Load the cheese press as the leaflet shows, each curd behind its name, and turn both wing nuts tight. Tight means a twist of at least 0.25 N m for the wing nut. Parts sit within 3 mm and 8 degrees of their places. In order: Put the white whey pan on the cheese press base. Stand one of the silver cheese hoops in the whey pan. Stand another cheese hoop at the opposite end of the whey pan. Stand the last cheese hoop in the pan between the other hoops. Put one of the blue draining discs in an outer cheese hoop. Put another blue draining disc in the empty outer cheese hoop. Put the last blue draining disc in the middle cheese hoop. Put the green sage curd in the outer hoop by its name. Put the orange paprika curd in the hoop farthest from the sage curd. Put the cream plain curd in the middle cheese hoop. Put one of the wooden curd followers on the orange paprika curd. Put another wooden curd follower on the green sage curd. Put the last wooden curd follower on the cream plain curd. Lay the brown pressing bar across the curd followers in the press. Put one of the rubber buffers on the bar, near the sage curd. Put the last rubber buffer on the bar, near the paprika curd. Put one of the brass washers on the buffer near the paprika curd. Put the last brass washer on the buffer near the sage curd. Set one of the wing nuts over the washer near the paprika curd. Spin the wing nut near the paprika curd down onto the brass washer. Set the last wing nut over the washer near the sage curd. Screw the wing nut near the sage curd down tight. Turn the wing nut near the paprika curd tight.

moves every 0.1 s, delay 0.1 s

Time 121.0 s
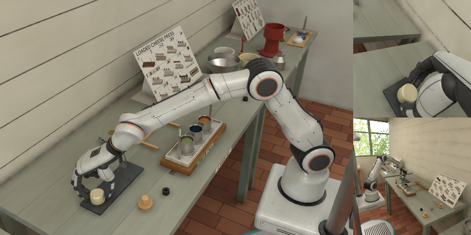C534 R432722464500600500400500503050t521530677i533602678m509602678r486557594l469556585e562620477

Rt500505500i500494500m500495500
Rt500500499i500499500m500495500
Rm500495500
Rt500505499i500496499m500499500
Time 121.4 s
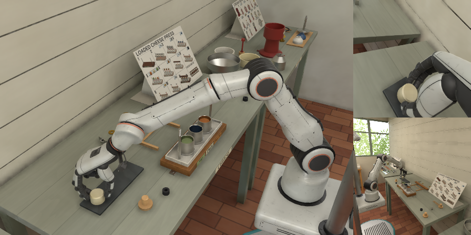C534 R432722464500600500400500503044t521532677i534598679m509596678r486557594l469556585e562620477

Rt501511499i500494499m500499499r500500498l501500498
Rt501516497i499492498m500497498r500500496l501501496
Rt501515497i499492498m500495498r500500496
Rr500500496l501501496
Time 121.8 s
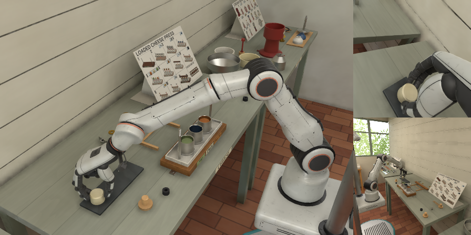C534 R432722464500600500400500503041t521534676i534597678m509596678r486557591l470556582e562620477

R502497501i499491498r500500496l501501497
R503487502r500500496l501501497
R505476505r500501496l500501497
R513469515500502500500
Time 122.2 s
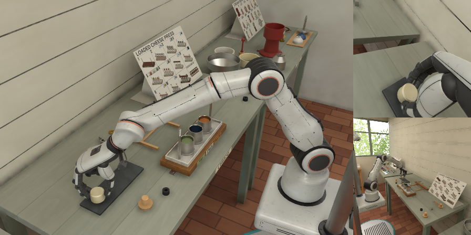C534 R433719464500600500400500503041t521534676i534597678m509596678r486557586l470557577e563620477

R522468526500504500500r500501496l500501497
R527468532500504500500
R527469532500504499500r499501496l500501497
R527470533500504499500
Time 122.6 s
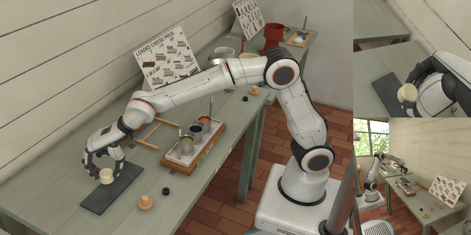C534 R442706475499600500400499508041t521534676i534597678m509596678r486558582l470559574e574613480

R528471534500504499500
R530474536500504499500t502513498r500502499
R531478536500505499500
R532483538500505499500
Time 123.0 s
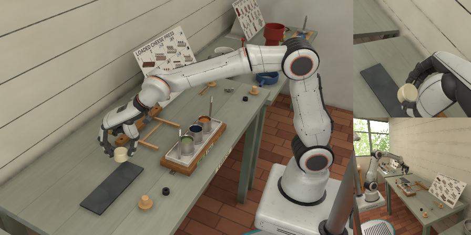C534 R454695490499600500401499514041t521534677i534597678m509596678r486560580l469559572e587607483

R533488540500505499500
R534494541500505498500
R534497540501505498500
R533499540501505499500
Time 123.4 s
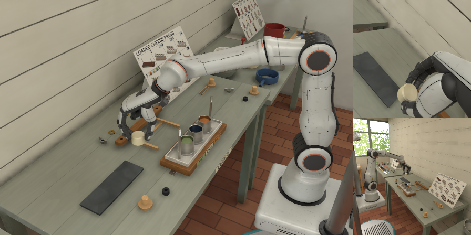C534 R468690506499600499402499522041t521534677i534597678m509596678r486560580l469559572e600604485

R534500540501504499500
R536500537500504499500
R539501532500505499500
R543505527501505499500
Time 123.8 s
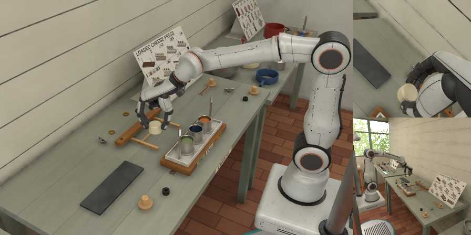C534 R482690523499600499404499528041t522534677i534597678m509596678r486560580l469559572e610603484

R546509522501505499500
R546511521500505499500
R546512521500505499500
R544513520500504498500
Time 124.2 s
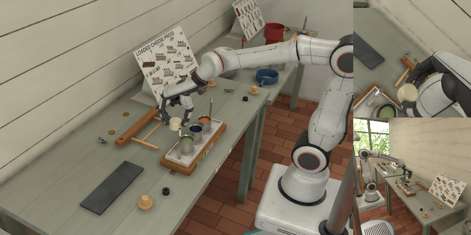C534 R502694532498600499406498535041t522534677i534597678m509596678r486560580l469559572e622603479

R542512518501504498500
R535510515501504498500
R525507511
R514504507500501499500
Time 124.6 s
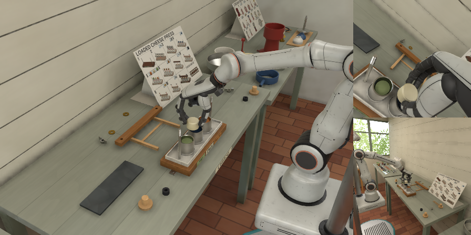C534 R518699539499600500409499540041t522534677i534597678m509596678r486560580l469559572e630605471

hold
hold
hold
R500500500500500499500
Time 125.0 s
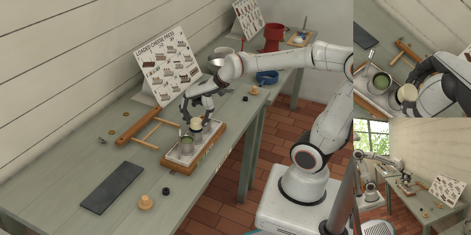C534 R520700540499600500409499541041t522534677i535597678m509596678r486560580l469559572e630605470

hold
R500502501
R500503502
R500504502500500499500
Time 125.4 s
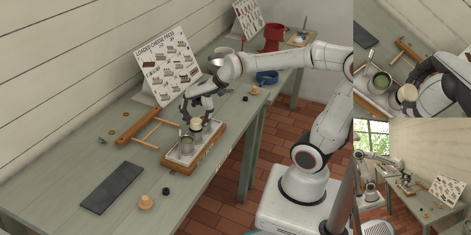C534 R520700541500600500409500541041t522534677i535597678m509596678r486560580l469559572e630605471

R500504501
R500505501
R500505500
R500505500
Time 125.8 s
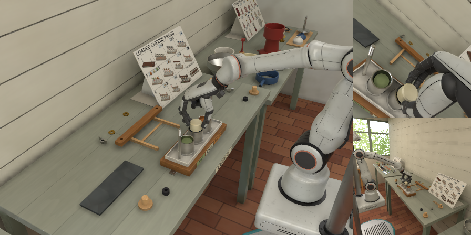C534 R520703541501600500409501541041t522534677i535597678m509596678r486560580l469559572e629605472

R500505500
R501505500
R501504500
hold
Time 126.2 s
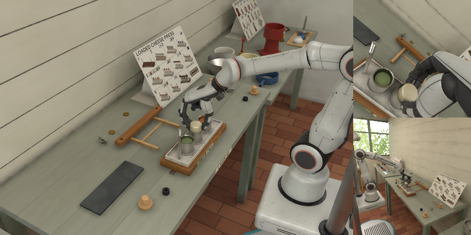C534 R520705541501600500409501541041t522534677i535597678m509596678r486560580l469559572e628604472

hold
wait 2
R500501500
hold
R500501499
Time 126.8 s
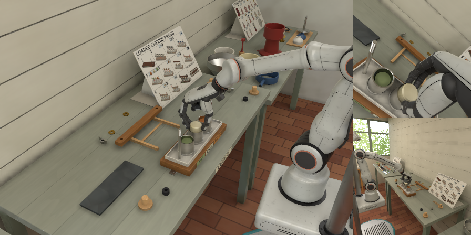C534 R520705541501600500409501541041t522534677i534596678m509596677r486560580l469559572e628604472

hold
hold
hold
R500501500t501507499i499496499m500498500
Rt500501500i500499500m500499500
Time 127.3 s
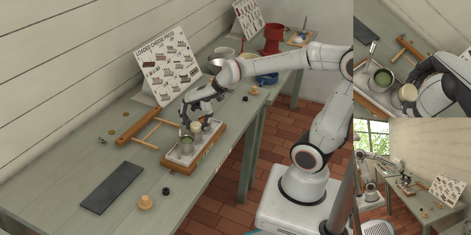C534 R520705541500600500409500541041t522534677i534596678m509596677r486560580l469559572e628604472

Rt500499500i500501500m500501500
Rt500499500i500502500m500502500
Rt500499500i500503500m500503500
Rt500498500i500503500m500504501
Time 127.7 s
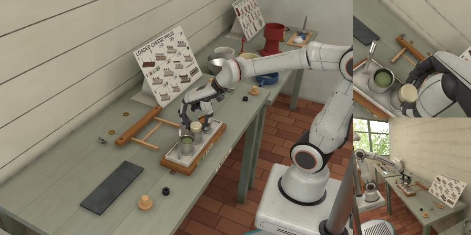C534 R520705541501600500409500541045t522531677i534598678m509596677r486560580l469559572e628604472

Rt500493499i500509500m500512501r500500504l500498504
Rt500494500m500514502r500498505
Rt500497500i499505500m500514502r500496506l501498508
Rm500504501r500498507l501498506
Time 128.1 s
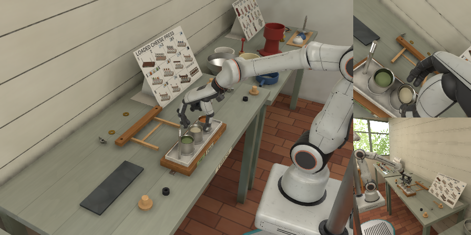C534 R520706541501600500409501541061t522525677i534607678m509608678r486559584l469557576e628604472

R499495497m500498500r500499506l500500504
R495488491500498500500r500501505l500500502
R489484480500496501500m500497500r500500503l501500503
R482485468500494500500r500500503l501500502
